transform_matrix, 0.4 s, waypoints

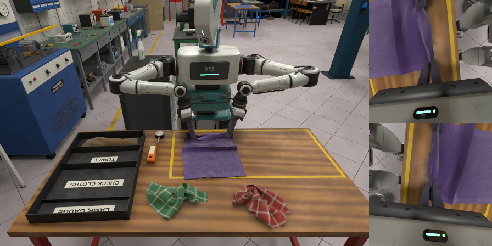R 329 -90 848, 9 22 -97, 100 0 9, 7. L 326 95 848, 8 -22 -97, -100 0 -9, 6. Base. Camera 1299 -106 1535, -85 -2 -53, -1 100 -2
right matrix: -0.023 0.996 0.087 0.329 0.974 0.003 0.225 -0.090 0.223 0.090 -0.971 0.848; gripper: 0.007
left matrix: -0.016 -0.996 0.084 0.326 -0.975 -0.003 -0.222 0.095 0.222 -0.086 -0.971 0.848; gripper: 0.006
base: 0.000 0.000 0.000

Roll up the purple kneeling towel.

right matrix: -0.007 1.000 0.021 0.314 0.975 0.002 0.224 -0.090 0.224 0.022 -0.974 0.851; gripper: 0.005
left matrix: 0.000 -1.000 0.017 0.308 -0.974 -0.003 -0.225 0.095 0.225 -0.017 -0.974 0.850; gripper: 0.000
